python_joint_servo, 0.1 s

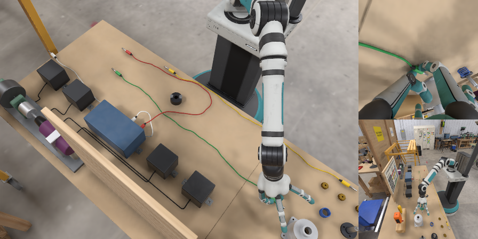R joints -39 59 60 21 45 -53, 623 537 15, 8 39 -92, 19 90 40, 158, tips 0 28 99, 13 -3 146, 69 95 129, -69 95 130, -12 -2 146. Torso joints 673. Base. Camera 1014 408 1008, -38 -29 -88, -63 78 1
arm.servo_j([-0.678, 1.032, 1.041, 0.372, 0.778, -0.917])
arm.gripper.move(0.158)
arm.move_thumb(0.000, 0.028, 0.099)
arm.move_index(0.013, -0.003, 0.146)
arm.move_middle(0.069, 0.095, 0.129)
arm.move_ring(-0.069, 0.095, 0.130)
arm.move_little(-0.012, -0.002, 0.146)
torso.move(0.673)
base.move(0.000, 0.000, 0.000)

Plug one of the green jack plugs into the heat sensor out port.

arm.servo_j([-0.668, 1.034, 1.040, 0.393, 0.799, -0.989])
arm.move_thumb(0.000, 0.028, 0.100)
arm.move_index(0.006, -0.003, 0.143)
arm.move_ring(-0.069, 0.094, 0.129)
arm.move_little(-0.005, -0.003, 0.143)
